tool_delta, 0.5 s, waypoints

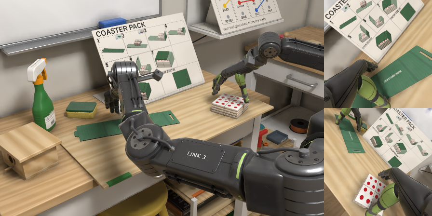R 232 546 1115, -1 100 0, -83 0 56, 96, tips 15 -12 123, 21 106 124, 4 106 125, -13 107 122, -28 104 102. L -123 574 1014, 0 100 0, 33 0 -94, 96, tips 15 12 123, 21 -106 124, 4 -106 125, -13 -107 122, -28 -104 102. Base. Camera 615, 0 47 88, 100 0 0

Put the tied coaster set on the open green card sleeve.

R499500527501500501500t500500500i500500500m500500500r500500500l500500500 L500499520500500500500 B499499501
